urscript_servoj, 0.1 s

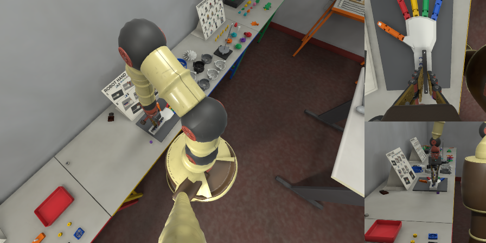R joints 6 8 49 112 1 11 79, 397 -37 71, 0 0 -100, -100 -8 0, 11. Torso joints 255. Camera 14 145 973, 26 -31 -91, -77 -64 0
servoj([0.1051, 0.1384, 0.8499, 1.9491, 0.0094, 0.1998, 1.3756])
rq_move(233)
set_torso([0.255])

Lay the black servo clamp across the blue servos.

servoj([0.1035, 0.1424, 0.8534, 1.9474, 0.0085, 0.1935, 1.3788])
rq_move(255)
